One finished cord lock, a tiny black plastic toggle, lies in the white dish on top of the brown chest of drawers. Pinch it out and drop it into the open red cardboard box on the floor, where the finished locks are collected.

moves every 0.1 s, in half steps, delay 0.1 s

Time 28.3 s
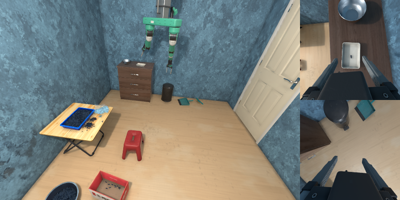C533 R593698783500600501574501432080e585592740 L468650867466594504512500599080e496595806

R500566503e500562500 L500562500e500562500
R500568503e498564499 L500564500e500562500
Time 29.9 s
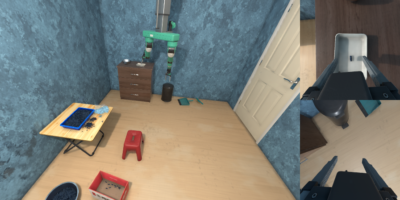C533 R593735783500600500574500432080e585630741 L468686867466594504512500599080e496633806

hold
L500502500
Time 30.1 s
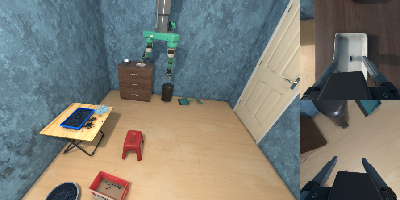C533 R593735783500600500574500432080e585631741 L468687867466594504512500599080e496634806

hold
R500500500
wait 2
L500500500500500500460
L497502503500500500460
L493504505500500500460
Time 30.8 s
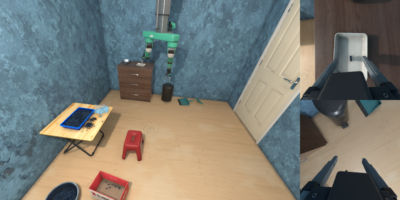C533 R593736783500600500574500432080e585631741 L468687867466594504512500599080e496634806

L493508505
L496512502500498500460
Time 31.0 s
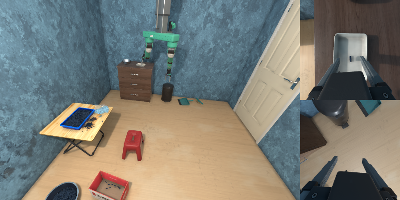C533 R593736783500600500574500432080e585631741 L468687868466594504512500599059e496634806

L500514500498498499473
L500516500
